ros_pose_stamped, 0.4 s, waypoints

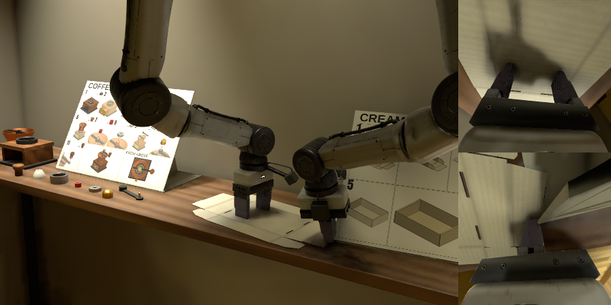R 119 -107 22, 4 -26 -96, -57 -80 19, 0. L 312 12 14, -1 -1 -100, -60 80 0, 70. Base. Camera -807 314 440, 95 -20 -24, -20 -98 2
right_pose: {position: {x: 0.1185, y: -0.1074, z: 0.0220}, orientation: {x: 0.947, y: -0.294, z: 0.059, w: 0.119}}
right_gripper: {position: 0.0000}
left_pose: {position: {x: 0.3115, y: 0.0119, z: 0.0136}, orientation: {x: 0.315, y: -0.949, z: 0.003, w: 0.005}}
left_gripper: {position: 0.0697}
base: {forward: 0.0000, left: 0.0000, turn_left: 0.000}

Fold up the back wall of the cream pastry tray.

right_pose: {position: {x: 0.1028, y: -0.1220, z: 0.0178}, orientation: {x: 0.942, y: -0.301, z: 0.045, w: 0.142}}
left_pose: {position: {x: 0.3158, y: 0.0225, z: -0.0044}, orientation: {x: 0.309, y: -0.951, z: -0.001, w: -0.002}}
left_gripper: {position: 0.0700}
